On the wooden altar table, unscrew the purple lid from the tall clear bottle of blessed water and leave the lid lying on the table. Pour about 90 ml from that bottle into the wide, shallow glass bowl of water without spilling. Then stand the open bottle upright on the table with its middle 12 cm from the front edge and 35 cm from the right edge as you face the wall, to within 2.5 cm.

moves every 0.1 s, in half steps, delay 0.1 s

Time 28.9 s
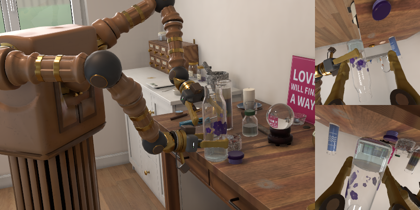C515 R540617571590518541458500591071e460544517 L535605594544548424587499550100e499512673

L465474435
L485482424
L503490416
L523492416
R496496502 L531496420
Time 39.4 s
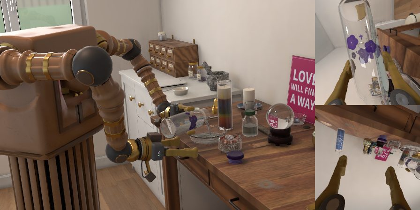C515 R515617560589517541458500591100e456539504 L523620635543497410497600495073e462560714

hold
hold
hold
hold
hold
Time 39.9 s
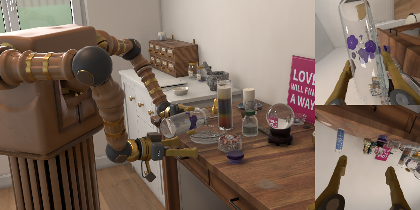C515 R515617560589517541458500591100e456539504 L523620635543497410497600495073e462560714

hold
hold
L492492502
L492488502502500498500
L490484502508500494500
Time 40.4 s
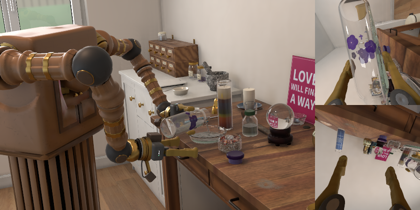C515 R515617560589517541458500591100e456539504 L523620635543497410497600495073e462560714

L490476502514500486500
L488470500522502480500
L488466498526502476500
L488468496530502474500e581410457
L490468496530502474500e569420455
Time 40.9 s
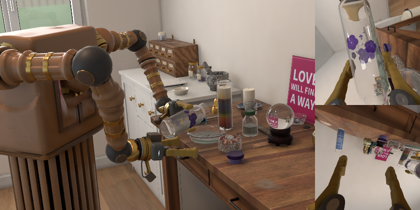C515 R515617560589517541458500591100e456540504 L522617635543505410508599509073e475544710

L492468498528502474500
L494476502522500480500
L496482504516500486500
hold
hold
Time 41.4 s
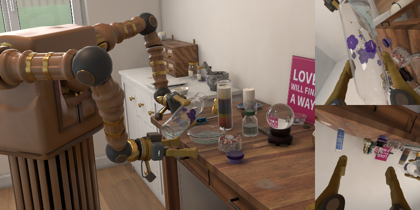C515 R515617559589517541458500591100e456539504 L522613635545515412523594527073e481532704

hold
hold
L504488490504500496500
L520480478512500490500
L545466453526498478500
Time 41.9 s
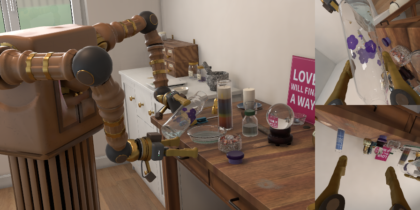C515 R515617560589517541458500591100e456539504 L523612634545516412524593529073e482531703

L567456433538498471500e510476486
L581448413547496463500e512484486
L589446405553496461500e524490474
L590448397555496459500e555482441
L588454389555496461500
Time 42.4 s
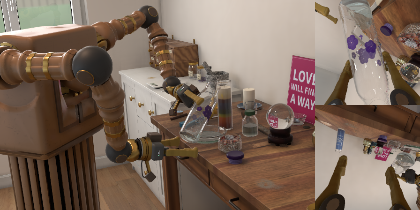C515 R515617560589517541458500591100e456540504 L540605619553529421543572555073e484526700

L582462379555496461500
L580474373555496461500
L578486375553496461500
L578496379549496463500
L580510389540496469500
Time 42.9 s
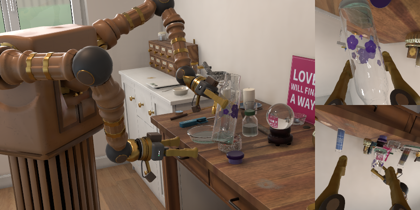C515 R515617559589517541458500591100e456539504 L558599595566541436555531577073e502510662

L582522397532498472500
L581536409524498478500
L577544421518498484500
L563548439514498490500
L547548455510500492500
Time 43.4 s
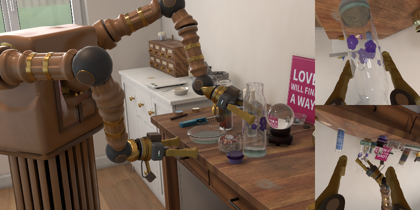C515 R515617559589517541458500591100e456539504 L576606576573542446557505582073e507517632

L526546474
L512542490
L502532498
L498522502
hold
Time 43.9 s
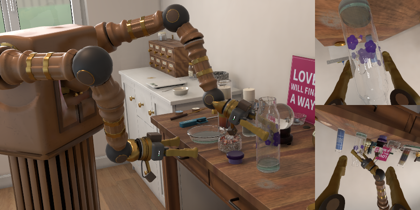C515 R515617559589517541458500591100e456539504 L581616571574542448557501582073e509526627

L496504502500500500527
hold
hold
L496498502
hold
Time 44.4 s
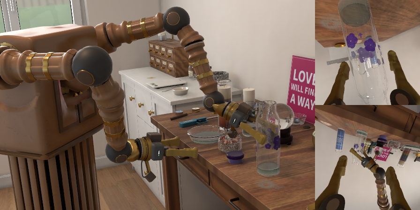C515 R515616559589517541458500591100e456539504 L581616571574541448557501582100e509526627

hold
hold
hold
L494498502
L494500502
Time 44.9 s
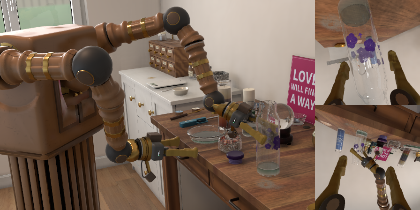C515 R515617559589517541458500591100e456539504 L581616571574542448557501582100e509526627

hold
hold
L486496508502500502500
L472492518506500506500
L445486537510500514500
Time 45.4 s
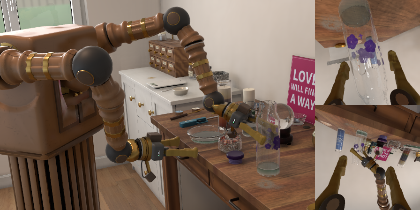C515 R515617559589517541458500591100e456539504 L580617572574542448557501582100e509525627

L423480553516500520500
L403476567520500526500
L395476572522500530500
L399478570522500530500
L411480563520500526500
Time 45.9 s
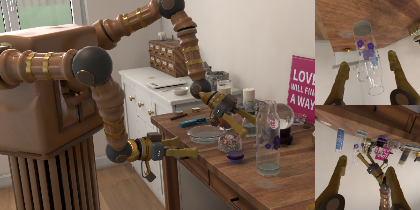C515 R515616559589517541458500591100e456540504 L564613583566559454557500582100e503507632

L431484547516500520500
L451488533510500514500
L472494518
hold
hold
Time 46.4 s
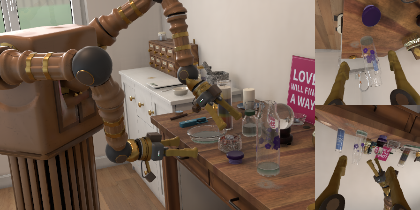C515 R515617559589517541458500591100e456540504 L553610591559570459557500582100e499500634

hold
hold
hold
hold
hold
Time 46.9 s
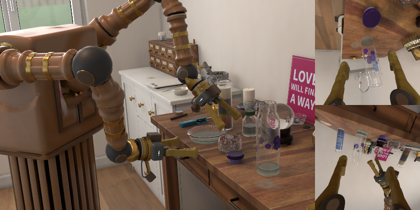C515 R515616559589517541458500591100e456539504 L553610591558570459557500582100e499499634

hold
hold
hold
hold
hold
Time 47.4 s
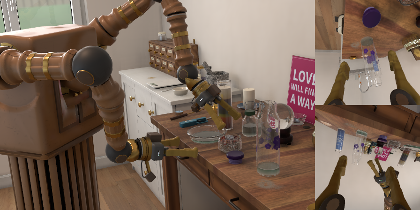C515 R515616559589517541458500591100e456539504 L553610591558570459557500582100e499499634

hold
hold
hold
hold
hold
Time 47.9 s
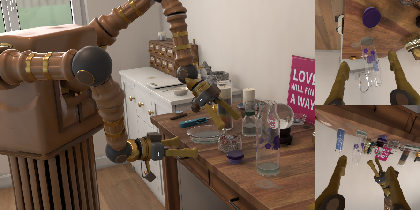C515 R515616559589517541458500591100e456539504 L553610591558570459557500582100e499500634

done
